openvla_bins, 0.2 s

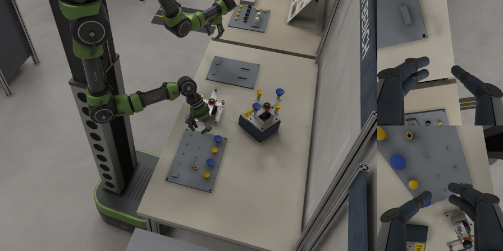R 45 17 1607, -2 64 77, -80 -47 37, 27, tips 0 -22 145, 12 21 146, -12 21 146. L 142 -523 2087, -1 64 76, -84 -42 34, 36, tips 0 27 145, 12 -26 147, -12 -26 146. Base. Camera 1374, 1 -65 -76

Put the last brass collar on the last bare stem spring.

125 164 116 128 128 127 54 128 128 128 128 128 128 128 128 128 128 128 128 128 128 128 72 128 128 128 128 128 128 128 128 128 128 128 128
